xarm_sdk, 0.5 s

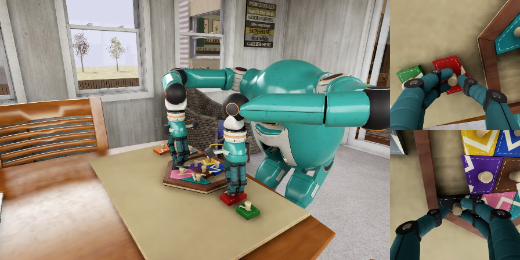R 557 -45 54, 0 0 -100, 1 100 0, 18, tips 0 -18 145, 12 17 147, -12 17 147. L 516 198 45, 0 0 -100, -35 -94 0, 6, tips 0 11 146, 12 -11 147, -12 -13 147. Base. Camera 942 640 403, -53 -79 -29, -83 56 0
right.set_servo_cartesian([557.4, -44.7, 54.1, 180.0, -0.2, 179.5])
right.set_gripper_position(124)
right.move_thumb(0.0, -18.4, 145.1)
right.move_index(11.5, 17.1, 146.8)
right.move_middle(-11.5, 17.2, 146.7)
left.set_servo_cartesian([515.8, 197.5, 45.0, -179.8, 0.0, -20.3])
left.set_gripper_position(42)
left.move_thumb(0.0, 11.4, 146.0)
left.move_index(11.5, -11.3, 146.9)
left.move_middle(-11.5, -12.6, 146.6)
base.move(0.0, 0.0, 0.0)

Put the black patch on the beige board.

right.set_servo_cartesian([557.7, -44.8, 54.3, 180.0, -0.2, 179.5])
right.set_gripper_position(23)
right.move_thumb(0.0, -11.0, 146.1)
right.move_index(11.5, 9.7, 147.0)
right.move_middle(-11.5, 9.7, 146.7)
left.set_servo_cartesian([515.7, 197.7, 43.0, -179.8, 0.1, -20.3])
left.set_gripper_position(176)
left.move_thumb(0.0, 22.2, 146.0)
left.move_index(11.5, -21.0, 146.9)
left.move_middle(-11.5, -22.7, 146.6)
